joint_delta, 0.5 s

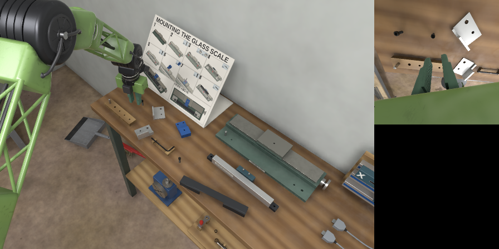R joints -3 54 85 0 41 6, 981 47 940, 0 0 -100, -5 -100 0, 23. Torso joints 755. Base. Camera 255 -418 1851, 59 20 -78, 32 -95 0

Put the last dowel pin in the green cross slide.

R432508478501515497500 B500500500
